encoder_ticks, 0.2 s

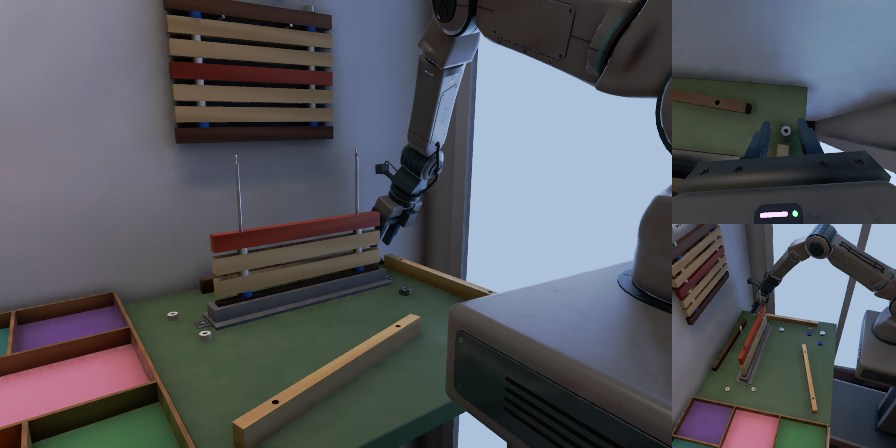R joints 2 59 -16 83 71 26 95, 743 -89 55, 47 14 -87, 28 -96 0, 38. Torso joints 580. Base. Camera -103 461 315, 87 -45 -21, -46 -89 -1
2066,2722,1869,2997,2853,2343,3128,38,580,0,0,2048

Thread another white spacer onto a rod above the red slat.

2077,2742,1884,2989,2869,2330,3105,38,580,0,0,2048
